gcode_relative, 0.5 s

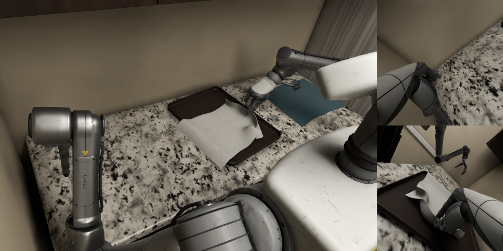R 589 -361 49, 10 20 -97, -14 97 18, 0, tips 17 40 135, 19 56 136, 7 49 68, -11 46 60. L 561 373 142, 0 0 -100, -100 0 0, 104, tips 9 10 133, 25 -112 135, 7 -113 135, -11 -113 131. Camera -47 414 766, 61 -45 -66, -51 -85 11

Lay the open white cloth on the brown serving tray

T1 G91 G1 X0.3 Y-1.3 Z0.1 A0.4 B0.0 C0.0 S0.0
T1 M100 (thumb) -0.8 -6.8 4.0
T1 M100 (index) -2.0 8.8 3.8
T2 G91 G1 X-0.1 Y0.1 Z0.0
